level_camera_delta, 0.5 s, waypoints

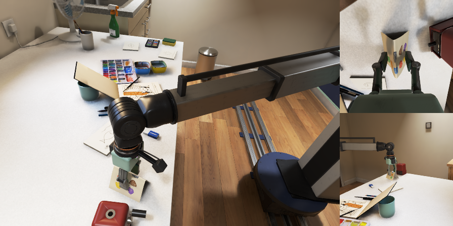R -69 518 325, 0 100 0, -42 0 -91, 44. Camera 564, 6 63 77, 100 -9 0

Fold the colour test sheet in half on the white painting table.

R521485490500500500476
